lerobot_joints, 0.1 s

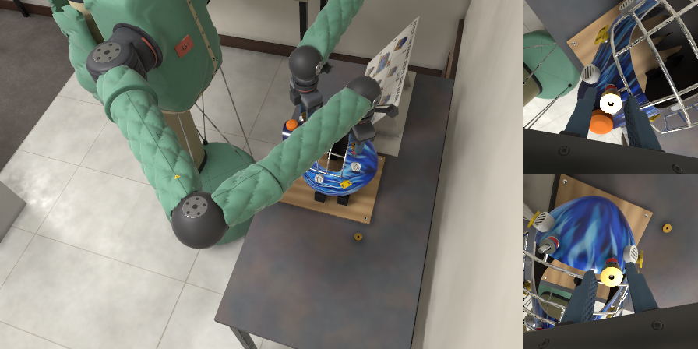R joints 94 39 -94 111 92 -87 -149, 719 -92 1012, 0 0 -100, 65 -76 0, 34. L joints 99 27 -99 125 -87 82 149, 547 -40 1011, 0 0 -100, 78 -63 0, 34. Torso joints 677. Base. Camera 881 -822 2044, -30 44 -85, 90 43 -10
{"right_j1.pos": 93.7, "right_j2.pos": 38.8, "right_j3.pos": -94.4, "right_j4.pos": 110.6, "right_j5.pos": 91.5, "right_j6.pos": -86.8, "right_j7.pos": -148.8, "right_grip.pos": 31, "left_j1.pos": 98.8, "left_j2.pos": 26.9, "left_j3.pos": -98.9, "left_j4.pos": 125.4, "left_j5.pos": -86.9, "left_j6.pos": 81.6, "left_j7.pos": 148.8, "left_grip.pos": 31, "t1.pos": 677.2, "forward.pos": 0.0, "left.pos": 0.0, "turn_left.pos": 0.0}

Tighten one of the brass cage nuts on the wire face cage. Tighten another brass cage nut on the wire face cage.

{"right_j1.pos": 93.6, "right_j2.pos": 38.9, "right_j3.pos": -94.4, "right_j4.pos": 110.6, "right_j5.pos": 91.5, "right_j6.pos": -86.7, "right_j7.pos": -148.8, "right_grip.pos": 0, "left_j1.pos": 98.8, "left_j2.pos": 27.0, "left_j3.pos": -99.0, "left_j4.pos": 125.4, "left_j5.pos": -86.9, "left_j6.pos": 81.7, "left_j7.pos": 148.8, "left_grip.pos": 0, "t1.pos": 677.2, "forward.pos": 0.0, "left.pos": 0.0, "turn_left.pos": 0.0}
